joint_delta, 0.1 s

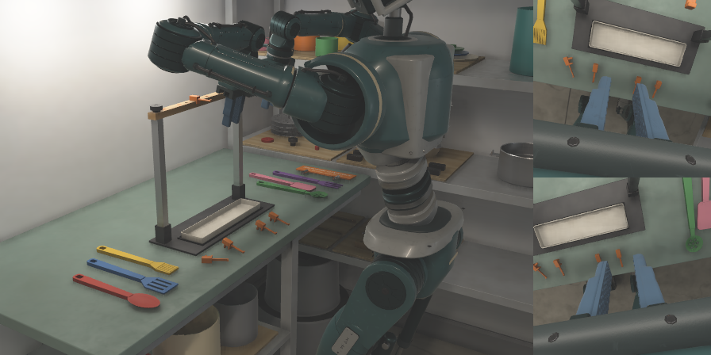R joints 106 40 -90 119 93 -91 78, 410 -125 324, 23 0 -97, 2 -100 1, 26. L joints 111 28 -96 117 94 -85 -91, 403 59 318, 26 -1 -97, 2 -100 2, 26. Torso joints 438. Base. Camera -462 1265 694, 50 -80 -33, -84 -54 0

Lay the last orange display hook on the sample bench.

R535483523394555455416500 L526461533377565451417500 B500500500
